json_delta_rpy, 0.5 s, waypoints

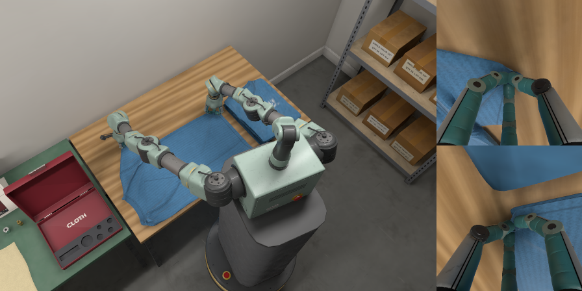R 639 -28 814, 4 -3 -100, -86 50 -5, 6, tips 0 1 144, 13 8 144, -14 8 144. L 631 474 819, 10 5 -99, 88 45 11, 0, tips 0 4 147, 5 -4 146, -11 -7 146. Base. Camera -412 448 2445, 45 -22 -87, -40 -92 2

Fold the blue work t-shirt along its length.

{"right": {"position": {"x": 0.5, "y": -0.9, "z": -2.1}, "rotation": {"roll": 0.5, "pitch": -0.6, "yaw": 0.0}, "grip": 0.17, "thumb": {"thumb_x": 0.0, "thumb_y": 22.2, "thumb_z": -17.8}, "index": {"index_x": -29.8, "index_y": -17.9, "index_z": -22.8}, "middle": {"middle_x": 28.9, "middle_y": -16.8, "middle_z": -21.8}}, "left": {"position": {"x": -5.9, "y": -0.9, "z": 25.9}, "rotation": {"roll": 0.0, "pitch": -0.4, "yaw": 0.3}, "grip": 0.26, "thumb": {"thumb_x": 0.0, "thumb_y": -28.8, "thumb_z": -20.9}, "index": {"index_x": -31.1, "index_y": 19.3, "index_z": -31.1}, "middle": {"middle_x": 33.0, "middle_y": 20.0, "middle_z": -28.4}}}
